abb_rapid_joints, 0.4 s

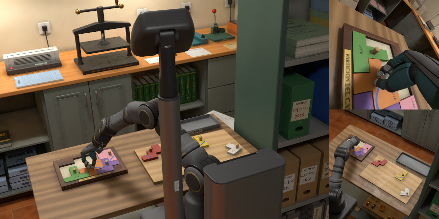R joints -20 51 0 74 34 27 -53, 586 254 890, -3 -1 -100, 69 72 -3, 6, tips 13 30 105, 18 48 106, 4 49 104. Torso joints 569. Base. Camera -908 513 1851, 83 -34 -44, -39 -92 -5
MoveAbsJ [-19.7,50.5,0.5,74.3,34.4,27.2,-53.1], vmax, fine, tool0;
g_MoveTo 6.1;
Set_thumb [13.5,30.0,104.8];
Set_index [17.8,48.1,105.6];
Set_middle [4.1,49.3,104.5];
Set_torso [569.0];
Set_base [0.0,0.0,0.0];

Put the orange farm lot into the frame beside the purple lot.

MoveAbsJ [-18.9,51.3,1.0,73.3,34.7,28.5,-53.3], vmax, fine, tool0;
g_MoveTo 0.0;
Set_thumb [14.0,34.6,102.8];
Set_index [17.5,45.7,104.9];
Set_middle [4.1,46.3,104.5];
